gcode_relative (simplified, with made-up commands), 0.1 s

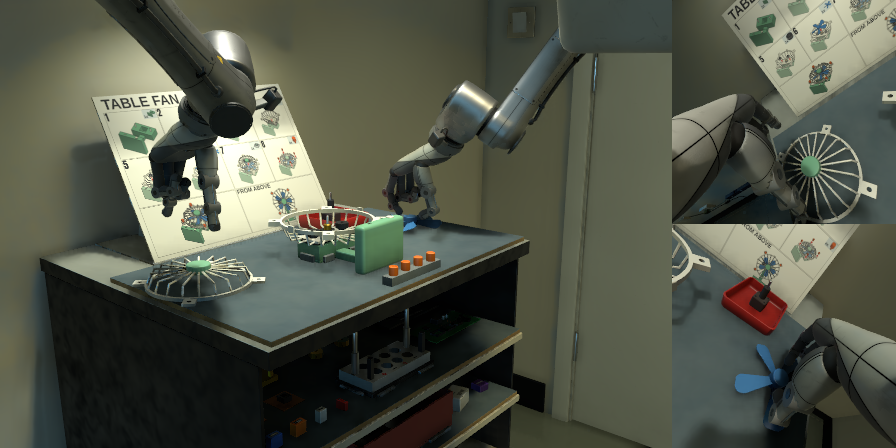R 662 -258 28, 0 0 -100, 99 13 0, 23, tips 15 23 123, 17 78 124, 7 47 80, -11 44 71. L 642 209 113, 0 0 -100, -99 -13 0, 73, tips 9 10 133, 16 -112 134, 7 -47 80, -11 -44 71. Camera -245 675 346, 75 -62 -25, -64 -77 -2

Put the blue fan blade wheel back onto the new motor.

T1 G91 G1 X0.0 Y0.0 Z0.0 A0.0 B0.0 C0.0 S17.5
T1 M100 (thumb) 1.0 3.0 0.0
T1 M100 (index) 1.0 -3.0 0.0
